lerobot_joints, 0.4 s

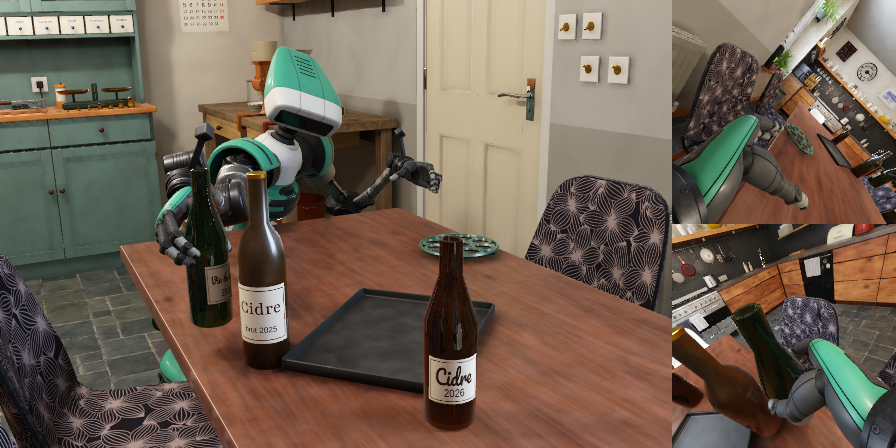R joints 101 65 27 39 1 -60 54, 472 -926 924, 77 -25 -59, -31 -95 -1, 53, tips 14 13 124, 23 80 125, 6 82 125, -10 41 58, -21 41 52. L joints 40 38 -7 133 75 -46 67, 542 50 854, -3 -99 -13, -100 3 -3, 96, tips 15 12 123, 21 -106 124, 4 -106 125, -13 -107 122, -28 -104 102. Torso joints 23. Camera 1049 -1852 1238, -35 90 -25, 93 36 -3
{"right_j1.pos": 101.1, "right_j2.pos": 65.2, "right_j3.pos": 26.6, "right_j4.pos": 38.6, "right_j5.pos": 1.0, "right_j6.pos": -60.2, "right_j7.pos": 53.6, "right_grip.pos": 56, "right_thumb_x.pos": 13.7, "right_thumb_y.pos": 12.8, "right_thumb_z.pos": 124.2, "right_index_x.pos": 23.1, "right_index_y.pos": 79.9, "right_index_z.pos": 125.1, "right_middle_x.pos": 5.9, "right_middle_y.pos": 82.5, "right_middle_z.pos": 125.1, "right_ring_x.pos": -9.6, "right_ring_y.pos": 40.9, "right_ring_z.pos": 57.6, "right_little_x.pos": -21.4, "right_little_y.pos": 40.8, "right_little_z.pos": 52.5, "left_j1.pos": 40.2, "left_j2.pos": 37.9, "left_j3.pos": -6.8, "left_j4.pos": 133.1, "left_j5.pos": 75.1, "left_j6.pos": -45.9, "left_j7.pos": 66.7, "left_grip.pos": 100, "left_thumb_x.pos": 15.1, "left_thumb_y.pos": 12.0, "left_thumb_z.pos": 123.1, "left_index_x.pos": 21.1, "left_index_y.pos": -105.6, "left_index_z.pos": 124.2, "left_middle_x.pos": 4.0, "left_middle_y.pos": -106.2, "left_middle_z.pos": 125.3, "left_ring_x.pos": -12.5, "left_ring_y.pos": -106.9, "left_ring_z.pos": 121.5, "left_little_x.pos": -28.1, "left_little_y.pos": -104.4, "left_little_z.pos": 102.2, "t1.pos": 22.9}

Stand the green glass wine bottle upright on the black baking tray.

{"right_j1.pos": 102.9, "right_j2.pos": 65.7, "right_j3.pos": 25.4, "right_j4.pos": 40.0, "right_j5.pos": 1.0, "right_j6.pos": -62.4, "right_j7.pos": 53.1, "right_grip.pos": 40, "right_thumb_x.pos": 18.7, "right_thumb_y.pos": 49.8, "right_thumb_z.pos": 115.2, "right_index_x.pos": 21.8, "right_index_y.pos": 60.4, "right_index_z.pos": 121.3, "right_middle_x.pos": 5.6, "right_middle_y.pos": 63.0, "right_middle_z.pos": 120.1, "right_ring_x.pos": -10.2, "right_ring_y.pos": 43.5, "right_ring_z.pos": 55.3, "right_little_x.pos": -21.4, "right_little_y.pos": 41.7, "right_little_z.pos": 50.7, "left_j1.pos": 40.0, "left_j2.pos": 37.9, "left_j3.pos": -6.7, "left_j4.pos": 133.2, "left_j5.pos": 75.2, "left_j6.pos": -45.9, "left_j7.pos": 66.6, "left_grip.pos": 100, "left_thumb_x.pos": 15.0, "left_thumb_y.pos": 11.9, "left_thumb_z.pos": 123.1, "left_index_x.pos": 21.1, "left_index_y.pos": -105.6, "left_index_z.pos": 124.2, "left_middle_x.pos": 4.0, "left_middle_y.pos": -106.2, "left_middle_z.pos": 125.3, "left_ring_x.pos": -12.6, "left_ring_y.pos": -106.9, "left_ring_z.pos": 121.5, "left_little_x.pos": -28.1, "left_little_y.pos": -104.4, "left_little_z.pos": 102.2, "t1.pos": 23.0}
